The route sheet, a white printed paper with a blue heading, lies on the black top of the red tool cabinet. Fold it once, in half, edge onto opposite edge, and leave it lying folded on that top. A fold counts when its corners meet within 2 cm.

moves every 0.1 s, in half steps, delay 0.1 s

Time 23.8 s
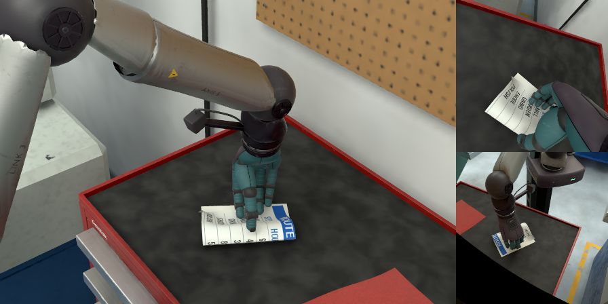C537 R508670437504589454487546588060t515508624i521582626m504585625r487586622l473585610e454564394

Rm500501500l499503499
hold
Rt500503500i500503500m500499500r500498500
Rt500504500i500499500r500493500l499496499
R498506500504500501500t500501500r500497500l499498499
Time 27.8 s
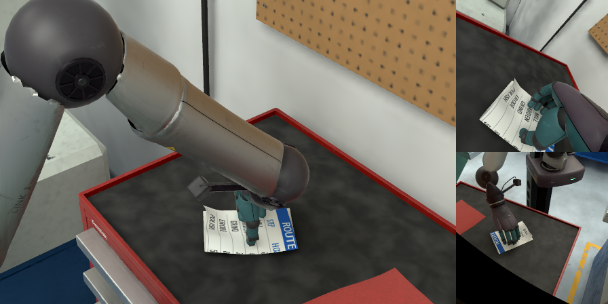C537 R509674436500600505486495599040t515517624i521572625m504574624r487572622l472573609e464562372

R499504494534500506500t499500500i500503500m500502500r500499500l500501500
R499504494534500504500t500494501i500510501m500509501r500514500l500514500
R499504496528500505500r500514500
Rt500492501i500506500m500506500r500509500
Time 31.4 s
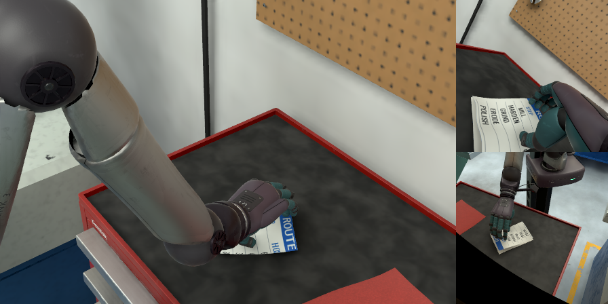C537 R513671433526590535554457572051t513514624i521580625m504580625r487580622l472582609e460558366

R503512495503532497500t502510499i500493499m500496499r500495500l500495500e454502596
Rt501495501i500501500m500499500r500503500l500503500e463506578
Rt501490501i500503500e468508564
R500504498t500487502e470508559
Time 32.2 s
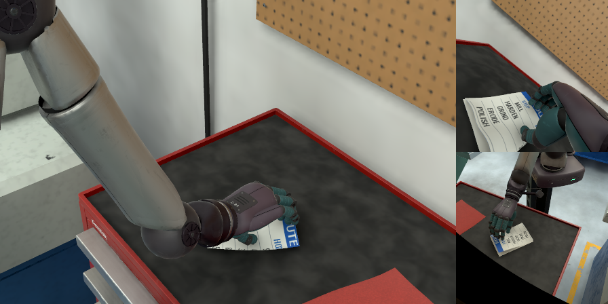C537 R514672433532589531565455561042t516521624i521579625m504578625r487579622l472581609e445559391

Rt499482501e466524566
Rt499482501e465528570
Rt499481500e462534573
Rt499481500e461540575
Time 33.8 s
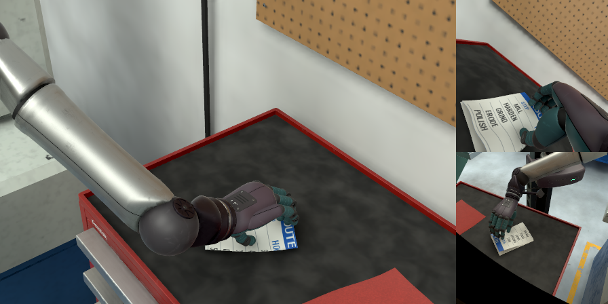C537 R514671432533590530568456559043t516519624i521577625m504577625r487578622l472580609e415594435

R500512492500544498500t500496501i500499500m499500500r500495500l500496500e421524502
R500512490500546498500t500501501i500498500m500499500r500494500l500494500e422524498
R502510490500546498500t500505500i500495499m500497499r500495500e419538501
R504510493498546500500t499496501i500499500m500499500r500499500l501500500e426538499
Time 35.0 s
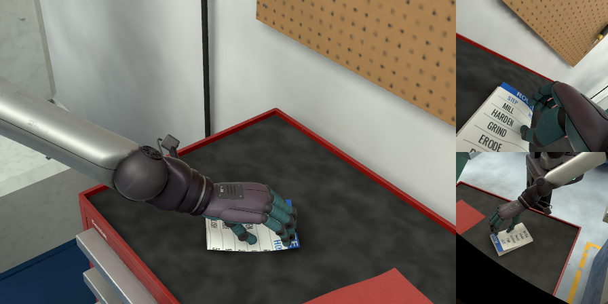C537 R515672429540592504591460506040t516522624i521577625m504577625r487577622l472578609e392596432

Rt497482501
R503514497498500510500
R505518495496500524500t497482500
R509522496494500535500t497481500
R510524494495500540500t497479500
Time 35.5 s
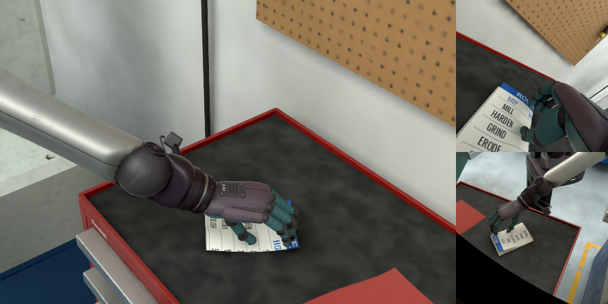C537 R515672429535594503593465506040t515521624i521577625m504577625r487577622l472578609e397589429

R509522496495500538500
R507522498496500534500t496477500
R507522498497498528500
R502520499496498524500t498491501r500496500l500496500
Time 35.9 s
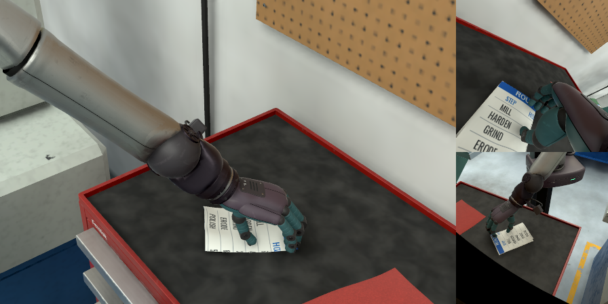C537 R517673429513599501599487506043t516519624i521577625m504577625r487577622l472578609e423563408

R500518498497498520500t500506500i500498500m500499500
R499516498497498514500t501514499i500495500m500498500
R500514498498500508500t502514499
R500514498499500504500m500498500r500499500l501499500
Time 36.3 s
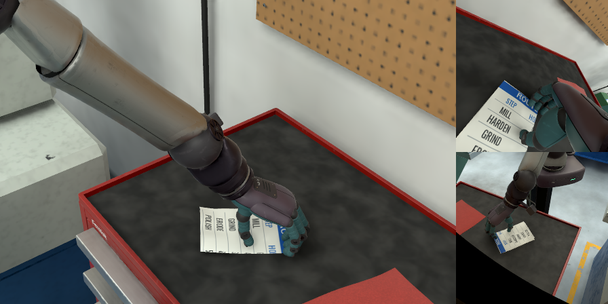C537 R517674429500600500600500507045t514516624i521576625m504576625r487573622l472575609e437558395

Rt500504499i500496500m500497500r500497500l501497500
Rt500499500r500496500l500496500
hold
Rt500497501i500499500r500498500l500498500
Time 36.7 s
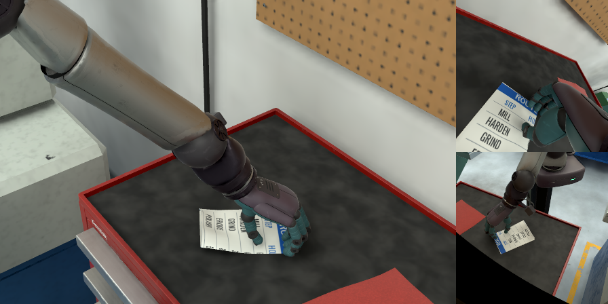C537 R517674429499600500600501507031t516527623i521572625m504573625r487569622l472571609e438558395

hold
Rt500497501
Rr500499500l500499500
Ri500500501
R493512496501500504500t499496501m500500501r500501500l500501500
R491512496505500505500t499493501i500503501m500503501r500506500l500506500
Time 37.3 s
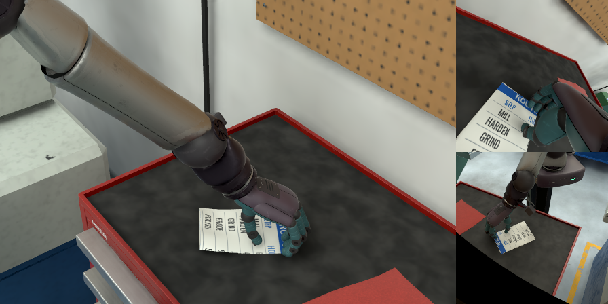C537 R517674429499600500600501507031t516526624i521572624m504573625r487568622l472570609e438558395

R489512495507498506500t500491500i500505500m500505500r500510500l500510500
R489514495505496505500t500496500i500502500m500501500r500505500l500506500
R487514495501494504500t500491500i500507501m500507501r500508499l500508500
R487514495500494502500t500494500i500505501m500504501r500503499l500503500
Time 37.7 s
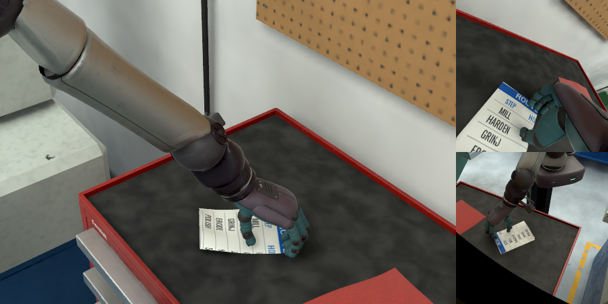C537 R517674429498600503600502507041t515519624i521575625m504576624r487575622l472577610e438557393

R485516494500494502500t500489500i500510500m500510501r500507500l500506500
R487516495500494502500t500493500i501506500m500506501r500502500l500501499
R489516495t500488500i501512500m501511501r500507500l501504500
R491514496t500492499i501509500m501508501r500503500l500504500
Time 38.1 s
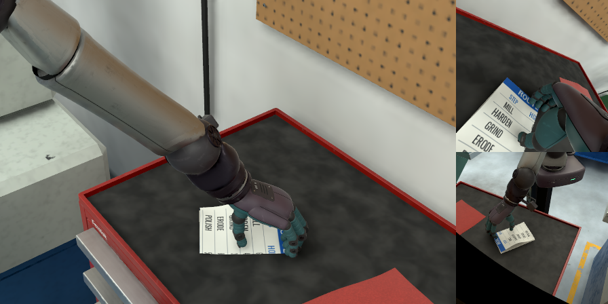C537 R515674428499600503599501511057t515510624i521582625m504582624r487582622l472584610e436557393

R491514496t500489499i501513499m500512501r500507500l500507499
R490514498t500496500i500512499m500511501l500505499
R490514498t500499500i500512498m500512501r500506500l500505498
R491512496t500500501i500510499m500512502r500506500l500505498
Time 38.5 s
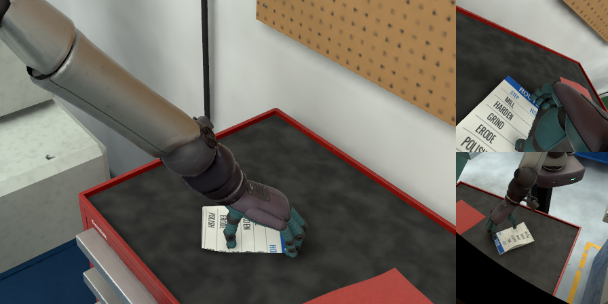C537 R513674428499600503599500512078t515499624i521593625m504591624r487589622l472590609e435557393

R491512496i500504500m500512501
R489512495t500498500i500496501m500511501r500504500l500505498
R489514495t500497500i500495502m499510501r500504500l499506498
R491514496t500495500i500498501m499509501r500505500l499506497
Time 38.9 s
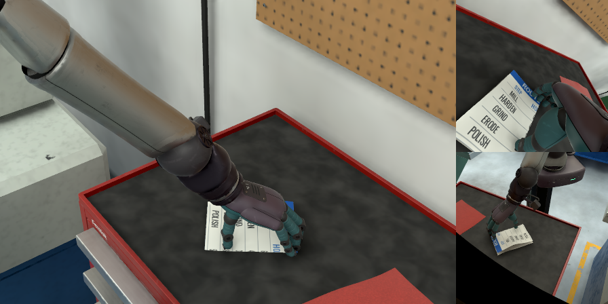C537 R512674428499600503599500512086t515499625i521600624m504600624r487595622l473593608e434557394

R491514496t500495500i500502500m500508501r500504500l500505498
R491514496t500496500i500503500m500506501r500504500l500504498
R491514496t500496499i500504500r500504500
R491514496t500495499i500504500m500504501r500505500l500503498
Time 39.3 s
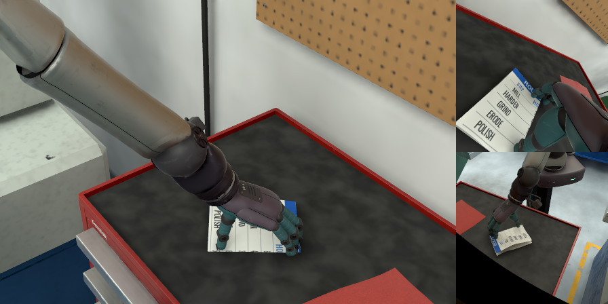C537 R511674428500600503599500512094t515494625i521599625m504608625r487600622l472600605e432556394

R491514496t500494498i500503499r501504500l500503498
R489516495t500497499m500500501
R489516495t500496499i500505498m499500500r500504499l500503498
R488516497i500506498
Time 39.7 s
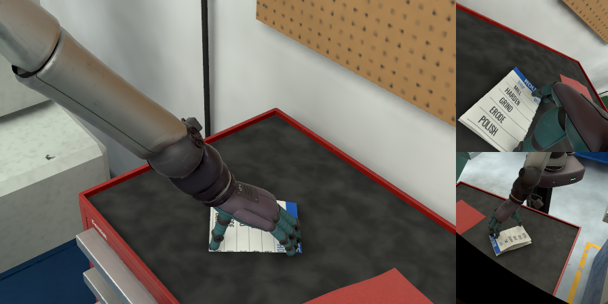C537 R509675428500600503599500512096t515488623i521603625m504614625r488605622l472603602e431556394

R490516498499500506500m499496500l500502499
R493516496497500503500i500504498m500494501
Rm500491502
R495516497498500501500t501500500i501503498m500490502
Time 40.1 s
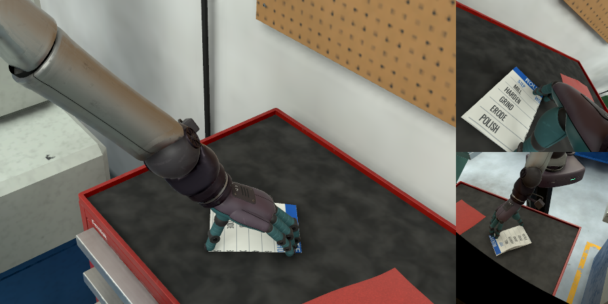C537 R508675428500600503599500512096t514486622i521607624m504616623r487609621l472606601e430556395

Ri501503498m500489502
Ri501504497m500488502
Ri501504497m500488502
Ri501506496
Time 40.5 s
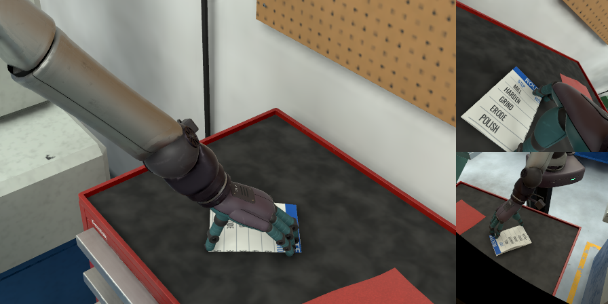C537 R508675428501600502599499512096t515486622i521606624m504613623r487609621l472606601e430557395

R495516497t501501500i501507496m500488503
Ri501509495m501487503
Ri501509494m501486503
Ri500501499
Rt501503501i499495502m500485503
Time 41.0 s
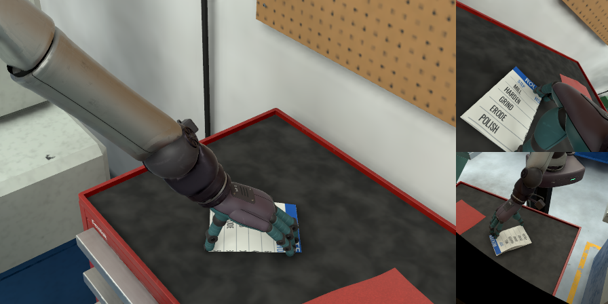C537 R509675428501600502599499512096t515484621i522613621m504612623r487609621l472606601e429557396

Ri499496502m500493501r500496501l500497502
R495512497t500508503i500495502m500496501
R495508497498500501500t500513503i500494501
R495504497t500513504i500495502m500495502
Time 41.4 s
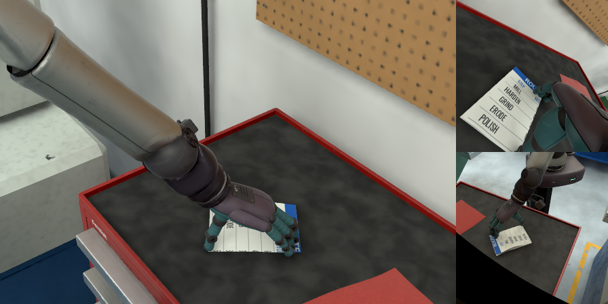C537 R508675428501600502599499512096t515485622i521609623m504612623r487606622l472604602e429557396

R497502497t500512503
R499498498m500495501
R500496498t500509502r500499500l500499500
R500496498t500509503i500494502m500492502r500493500l500495503
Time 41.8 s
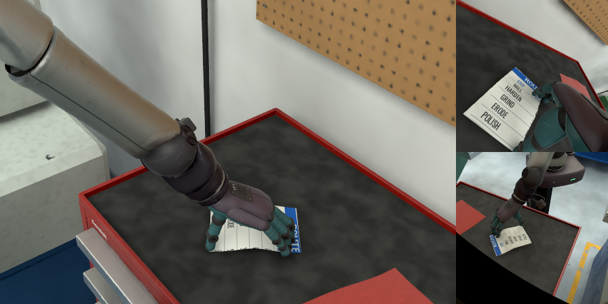C537 R508675427500600501599499512096t515491624i521604624m504608624r487605622l472603603e429556394

Rt500504502i500496502m500494502
Rm500495501r500494500l500495502
R500500498t500500499
Rt500499500
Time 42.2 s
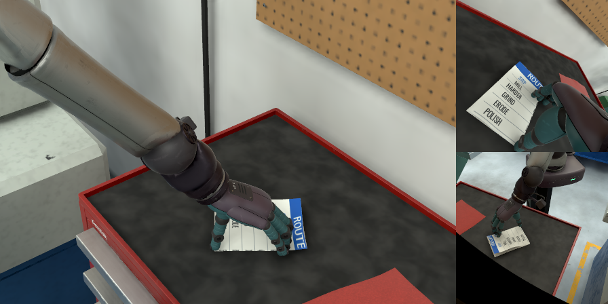C537 R508674427501600501599499512088t515498626i521600626m504601626r487598622l472598606e429556394

Rt500498499i500502499
Rm500501500
hold
R500502498t500499500
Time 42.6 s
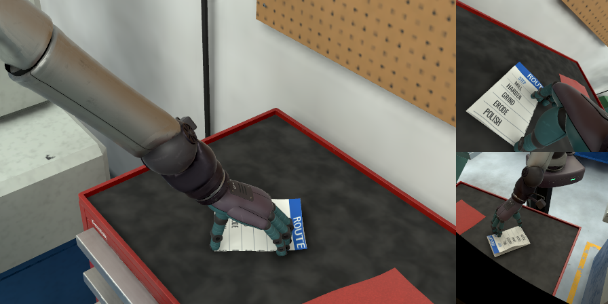C537 R508674427501600501599499512088t515496625i521597627m504600626r487597622l472596606e429556394

Rt500499500
hold
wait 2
R500498498t500499500i500505499l501499501
R500494498t500496499i500507498m500503499r500504500l501502500
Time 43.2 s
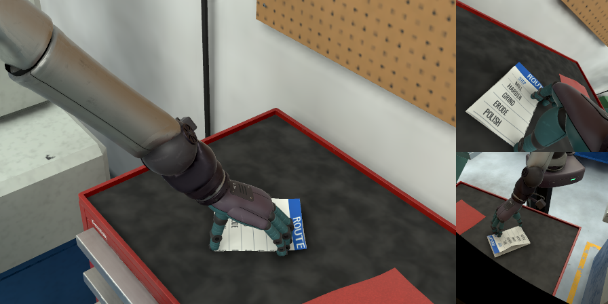C537 R508674427501600501599499512089t515495625i521597627m504601626r487597622l472596606e429556394

R500492498t500492497i500510496m500507498r500510499l500509496
R499492498t500491496i500510496m500508498r500512498l500510494
Rt500493497r500509498l499508495
Ri501507497
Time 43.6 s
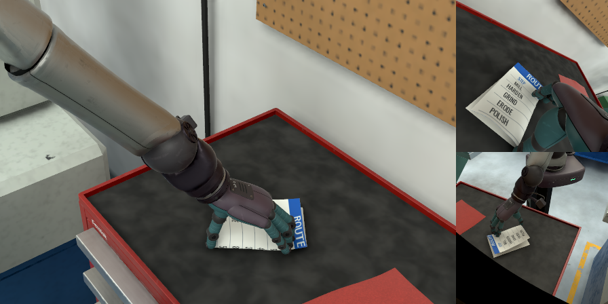C537 R508673427501600501599499512096t515488622i521603625m504607624r487606621l473603603e429555393

R500498498
hold
hold
hold
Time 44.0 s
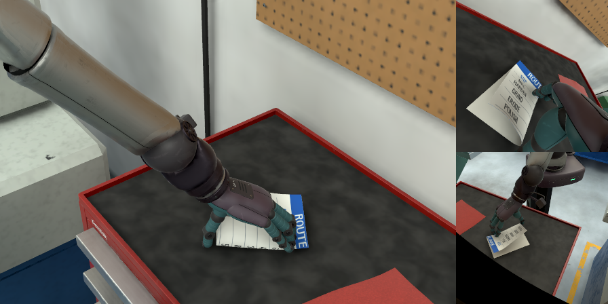C537 R508673427501600501599499512096t515485621i521606624m504610623r487610620l473604602e429555393

hold
Rl500502499
hold
Ri500504498
R498504500497500503500l499503498
R496508501494500509500
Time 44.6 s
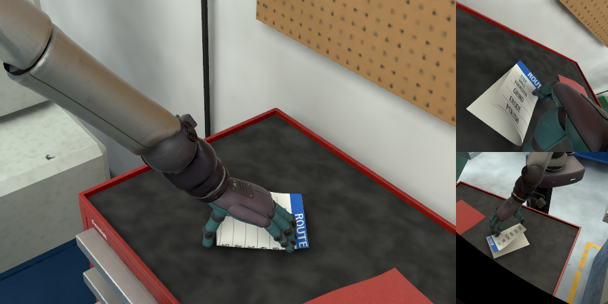C537 R508673427501600501599499512096t515485621i521606624m504610623r487610620l472606601e429555393

R498506501492500517500
R502500500490500524500t500502501i500502499m500498501r500498501l500499500
R506492499491500531500t500503501i500496501m500499500r500492502l500495503
R510488500491502537500t500501501i500499500m500496502r500496502l500498501e570504455
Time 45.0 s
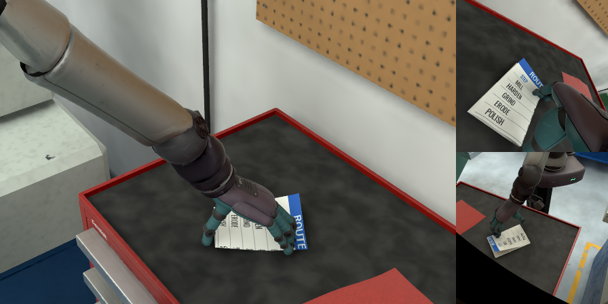C537 R508673428491600496599509511096t515485621i521606624m504610623r487609620l472604602e435555389

R512488503494502535500t500501500i500498500m500500501r500494501l500498501e567508462
R512492503495504532500t500504501i500497501m500499500e558512471
R510494502496504526500t500510502i500496501m500498500l499500500e550514481
R510496500498504524500t500506501i500499500m500499500e547514484
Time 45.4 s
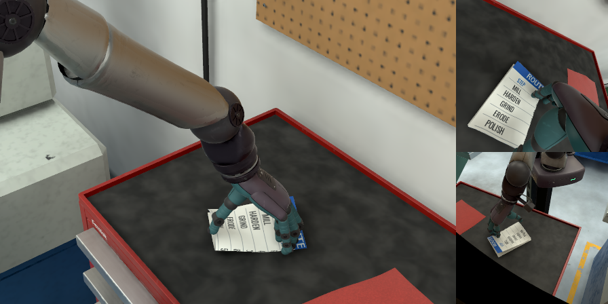C537 R509671428473596492596527509096t515489622i521599626m504607624r487602622l473599605e445556383

R510498500500502518500t500506501i500499500e540512487
R508500500501502515500t500501501m500497502r500498500l500501499e533510491
R508504500500504508500t500510503i500494499m500492502r500491500l500496502e526510494
R506506499t500506502i501496498m500494501l500496502e522508495
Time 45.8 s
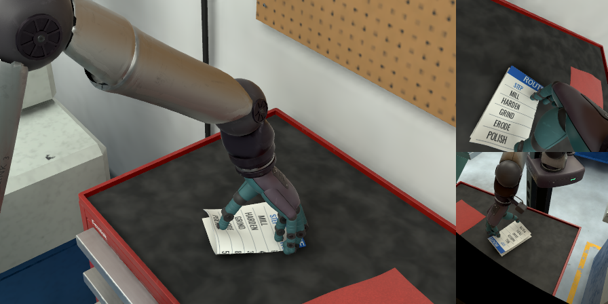C537 R511669429464593492593536507088t515495624i520593628m503603625r487600622l473597606e452557380

R504506499499504504500t500508502i500496499m500495501e520508494
R504506499499504504500t500502500i500501499r500498500e520508494
R504506499499504504500t500505500i500498500m500497500r500498500l500498501e520510494
R504506499499504504500t500500499i500499500m500499500e520510494
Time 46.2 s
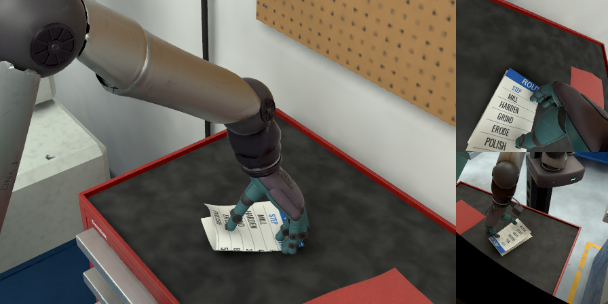C537 R512670429462592493592538505074t515504626i521589626m504596626r487592622l472594608e455558379

R504506499499504504500t500503500i500497500m500499500r500498500l500498501e520508494
R506506499t500500499m500499500r500497500l500498501e520508494
R506508499501504502500t500505500i500497500m500498501r500497500l500498501e520508493
R506508499501502502500t500501499i500498499m500499500r500497500l500497501e518510492
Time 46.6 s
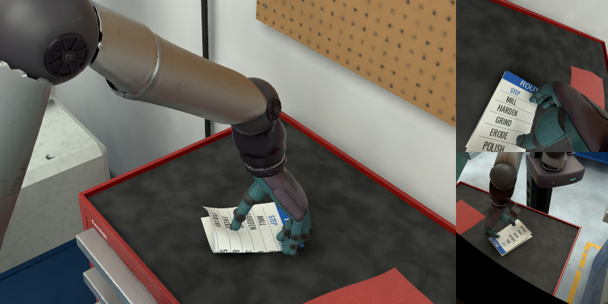C537 R514670429461592493592539503068t515506626i521585626m504592625r488589622l472591609e458560378

R505508497t500506499i500496499m501498500r500496500l500496500e518510492
R505508497499500504500t500503499m501498500r500495500l500496500e520510493
R505508497t500508499i500494499m500496500r500493500l500495499e521510491
R504508499499500504500t500505500i500494500m500495501r500493500l499495499e521510491
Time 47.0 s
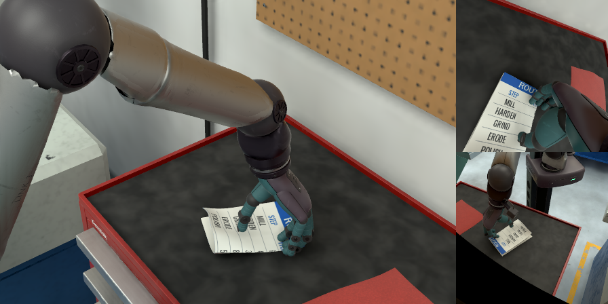C537 R515671429460592494592540503058t515511625i520581625m504588624r488585622l473584611e460561376

R504508499t500508500i500493500m500495501r500493500l499495498e521510491
R504506499t500503500i501497501m500497501l500501499e519510490
R504506499t500502500m500496501l500498500e516508492
R505506497500500498500t500503500i500498500m500496501r500496500l500496500e512506493
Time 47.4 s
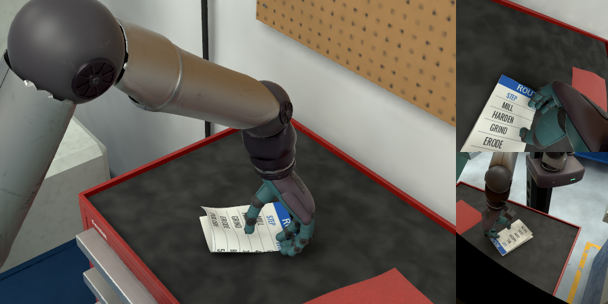C537 R516672429459591494591541502043t515519624i521574625m504580625r488576622l472580609e464562374

R504506499501500496500m500496501l500495500
R504508499501500494500t500504500i500497500m500495500r500495500l500495500
R502508499499500494500t500504500m500495500l500496500
R502506499500500492500t500504500i500496500m500495500r500495500l500495500
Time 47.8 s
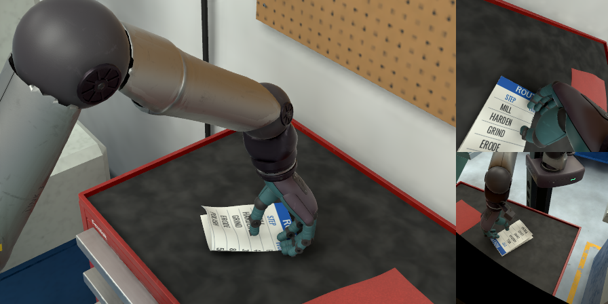C537 R517672429461592494592539503036t515522625i521570625m504574625r488572622l472574609e465563373

R502506499500500492500t500504500m500495500
R502506499500500490500t500501499i500501500m500501500r500495500l500495500
R499506498502502482500t500505499i500499500m500499500r500495500l500495500
R493506496503502470500t500507499i500499500m500499500
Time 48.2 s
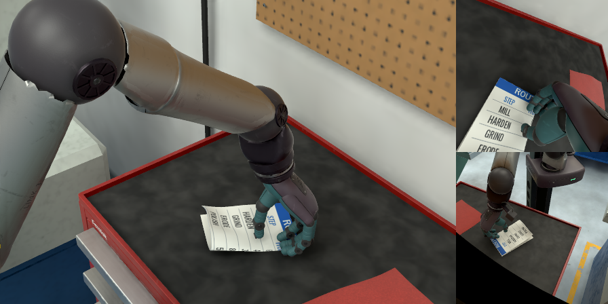C537 R518673429466594494594534503026t516526624i521565624m504568625r488566622l472568609e464562374

R489508495503502462500t500504499i500500501r500499500l500499500
R484508496503500460500t500499500i500504501m500501501r500503500l500503500
R484508498503500464500t499494501i500506501r500505500l500505500
R486508499501500469500
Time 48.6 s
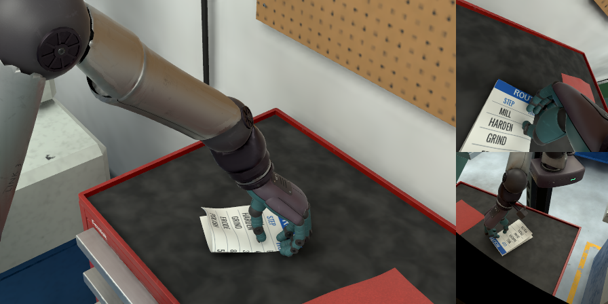C537 R518674429487599496599513502021t515530623i521563624m504567625r488565622l472567609e456559378

R492508498501500478500i500506502
R494506499i500506501r500501500
R496506499499500494500i501507501
R499506498i501507501
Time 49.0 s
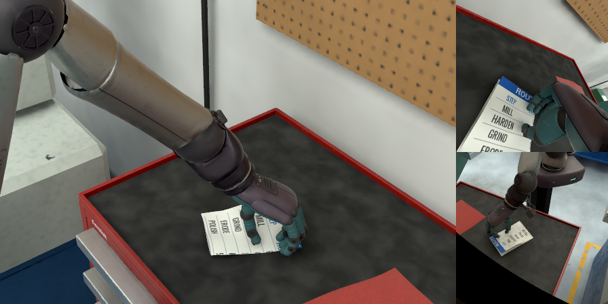C537 R517674429499600497600501503026t515526624i521566625m504568625r488569622l472570609e449557383

Ri501505501
Rt501499500
hold
Rt501498501
R500508498504500501500i500504501
R500510498507500504500
R499514496509500504500
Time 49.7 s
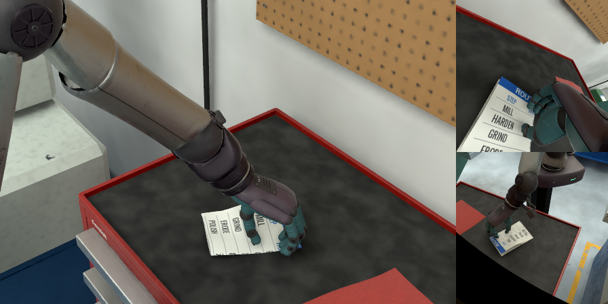C537 R517674429500600497600500502028t515526624i521569625m504568625r488569622l472570609e449557383

R499516496507500504500i500503501
R499518498505500503500
R499520498505500503500t501498500
Ri500503501
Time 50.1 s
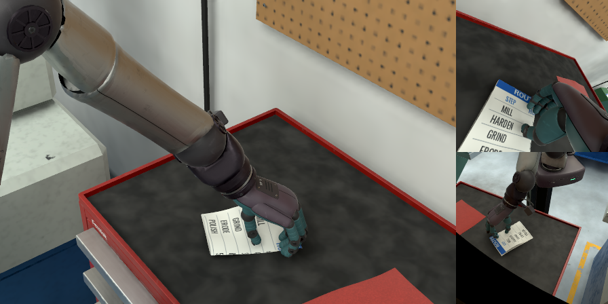C537 R517674429499600502600501503028t515525625i521568625m504568625r488569622l472570609e449557382

R497522497
Rm500502501
hold
hold
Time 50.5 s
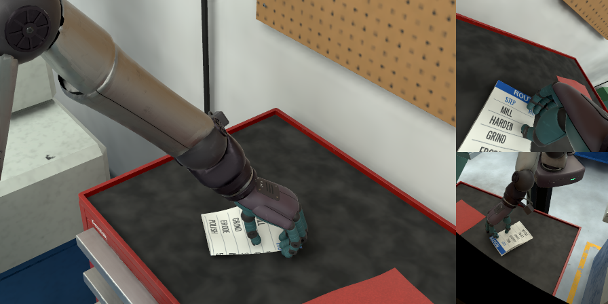C537 R517674429499600504600501503028t515525624i521568625m504567625r488569622l472570609e449557382

hold
Rt502500500
Ri500504502m500503502
Rt502500501
R496522499
Ri500505501
Rm500504501
hold
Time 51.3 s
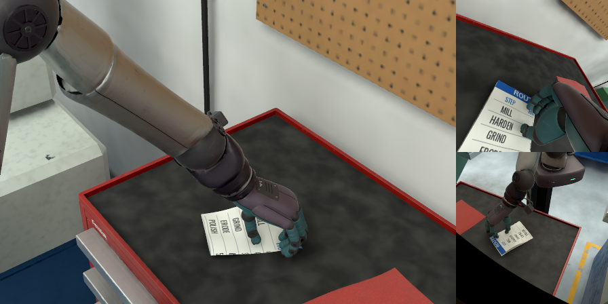C537 R517674429499600504600501503028t516525625i521568626m504567625r488569622l472570609e449557382

Rt500500499
hold
Ri500505500
hold
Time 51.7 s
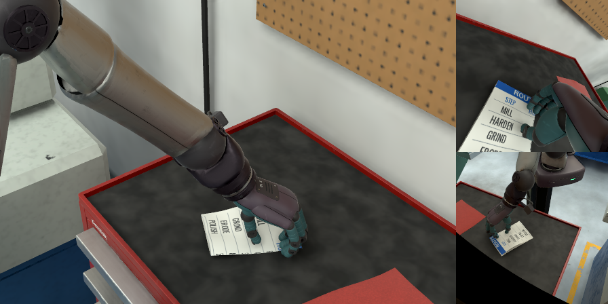C537 R517674429499600504600501502028t516525624i521568626m504568625r488569622l472570609e449557382

Rm500504502
Ri500503501m500503502r500497500l500497500
Rt499500500i500501500m500501501r500495500l500496500
hold
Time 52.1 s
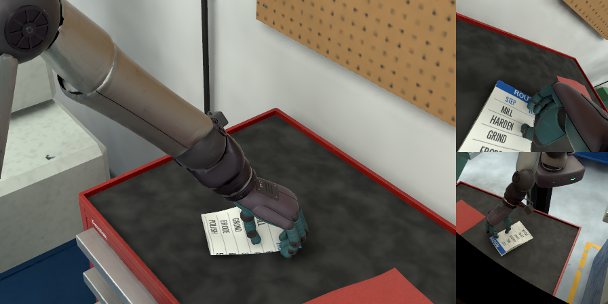C537 R517674429499600504600501503028t516525624i521568625m504568624r488567622l472569609e449557382

Ri500501500
hold
hold
hold
hold
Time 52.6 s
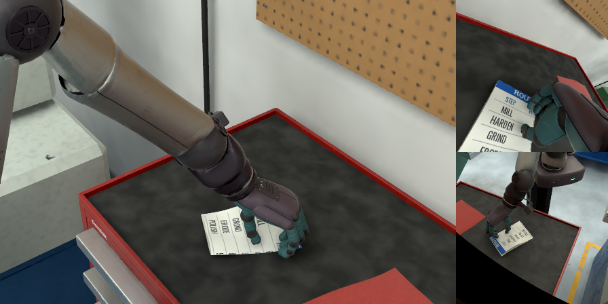C537 R517674429498600504600501502028t516525624i521568624m504568624r488564622l472566609e449557382

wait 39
R494518499495500495500i500501501r500501500
R494516501491500486500t499500500m500502501r500503500l500503500
R492514500492500475500t499499501i500502501r500506500l500505500
R492512498494500466500m500502500r500506500l500506500
R493512496497500460500t500497501m500501500
